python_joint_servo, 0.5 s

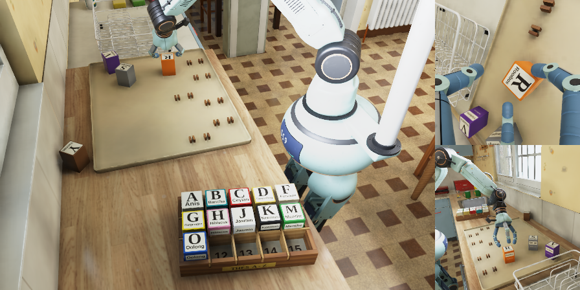R joints 34 36 96 -56 41 -73, 415 -459 111, -10 -62 -77, 12 77 -63, 74, tips 0 -45 146, 39 22 147, -39 23 146. Torso joints 322. Base. Camera 577 780 764, -21 -70 -68, -96 28 0
arm.servo_j([0.599, 0.634, 1.668, -0.972, 0.718, -1.271])
arm.gripper.move(0.074)
arm.move_thumb(0.000, -0.045, 0.146)
arm.move_index(0.039, 0.022, 0.147)
arm.move_middle(-0.039, 0.023, 0.146)
torso.move(0.322)
base.move(0.000, 0.000, 0.000)

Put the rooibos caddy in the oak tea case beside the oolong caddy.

arm.servo_j([0.602, 0.643, 1.665, -0.993, 0.716, -1.253])
arm.move_index(0.039, 0.022, 0.146)
